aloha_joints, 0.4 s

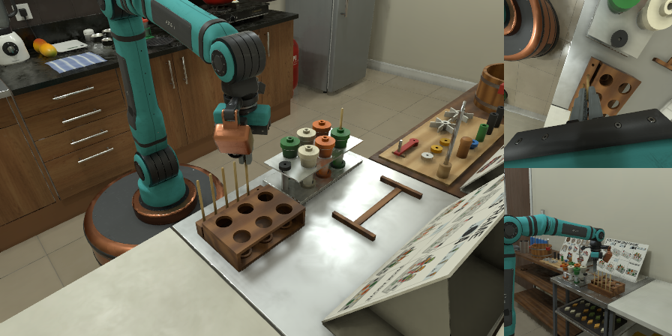R joints 20 0 102 0 79 50, 617 -203 144, 0 0 -100, 94 34 0, 5. Camera 997 -751 570, -46 69 -56, 85 52 -5
[0.350, -0.004, 1.774, -0.002, 1.371, 0.874, 0.04]

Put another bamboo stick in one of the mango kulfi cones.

[0.331, -0.012, 1.643, -0.002, 1.510, 0.893, 0.00]
